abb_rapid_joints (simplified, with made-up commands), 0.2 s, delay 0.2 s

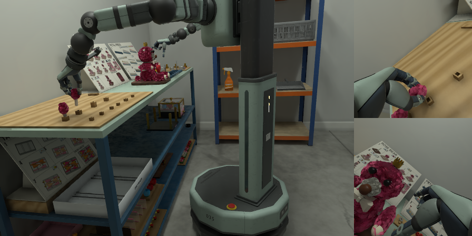R joints 105 38 53 88 -2 2 -62, 647 -92 963, 28 41 -87, 78 43 46, 60, tips 12 -10 103, 13 89 104, 6 36 62, -8 34 55. L joints 97 115 77 74 48 -16 -90, 271 687 872, 12 -21 -97, -86 -51 0, 17, tips 12 -22 104, 21 -50 106, 6 -53 105, -8 -35 47. Torso joints 713. Base. Camera -654 1120 1026, 66 -69 -28, -73 -68 -7
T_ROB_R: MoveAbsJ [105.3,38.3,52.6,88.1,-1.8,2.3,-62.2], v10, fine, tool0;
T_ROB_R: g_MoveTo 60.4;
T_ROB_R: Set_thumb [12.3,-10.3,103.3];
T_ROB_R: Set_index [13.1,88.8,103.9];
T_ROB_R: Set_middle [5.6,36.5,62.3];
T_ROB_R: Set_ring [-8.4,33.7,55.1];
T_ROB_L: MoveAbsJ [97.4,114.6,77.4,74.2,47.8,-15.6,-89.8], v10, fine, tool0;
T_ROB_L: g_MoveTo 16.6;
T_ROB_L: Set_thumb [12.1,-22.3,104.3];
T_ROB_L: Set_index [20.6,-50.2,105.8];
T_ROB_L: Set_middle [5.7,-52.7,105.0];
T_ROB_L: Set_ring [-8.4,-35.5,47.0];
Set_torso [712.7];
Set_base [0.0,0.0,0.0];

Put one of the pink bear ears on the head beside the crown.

T_ROB_R: g_MoveTo 60.6;
T_ROB_R: Set_thumb [12.3,-10.5,103.4];
T_ROB_R: Set_index [13.2,88.9,104.0];
T_ROB_R: Set_middle [5.6,36.4,62.3];
T_ROB_R: Set_ring [-8.5,33.8,54.5];
T_ROB_L: MoveAbsJ [96.6,116.5,83.1,80.9,51.9,-11.7,-86.8], v150, fine, tool0;
T_ROB_L: g_MoveTo 1.9;
T_ROB_L: Set_thumb [14.2,-42.2,97.8];
T_ROB_L: Set_index [18.2,-38.7,101.7];
T_ROB_L: Set_middle [5.2,-43.7,101.0];
T_ROB_L: Set_ring [-8.4,-35.1,47.7];
